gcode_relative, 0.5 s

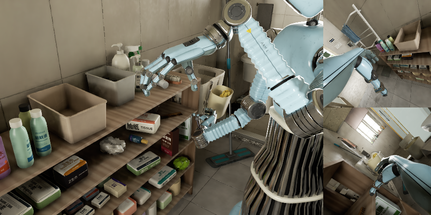R 305 -416 227, 43 -91 0, -91 -43 0, 76, tips 16 43 128, 25 135 128, 6 135 128, -11 136 122, -27 139 107. L 600 225 658, 0 0 -100, -100 0 0, 108, tips 16 -23 126, 25 -155 127, 6 -155 127, -11 -156 122, -28 -156 103. Camera 734 926 953, -14 -88 -45, -99 15 1

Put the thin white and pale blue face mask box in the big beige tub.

T1 G91 G1 X-1.0 Y0.0 Z-46.1 A0.2 B0.5 C0.0 S75.4
T2 G91 G1 X0.4 Y0.4 Z-46.7
